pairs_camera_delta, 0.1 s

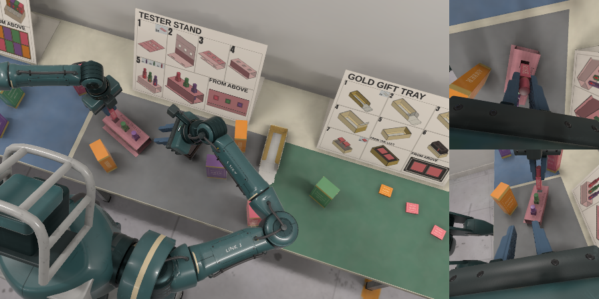R -182 -41 1340, -72 4 69, 29 -89 35, 28. L -359 -126 1459, 0 36 93, 66 -70 27, 17. Base. Camera 1445, 0 -35 -94

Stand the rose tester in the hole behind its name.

R: position x=+0 y=+0 z=+0 | L: position x=+0 y=+3 z=+7 grip=-16 | base forward=+0 left=+0 turn_left=+0.0
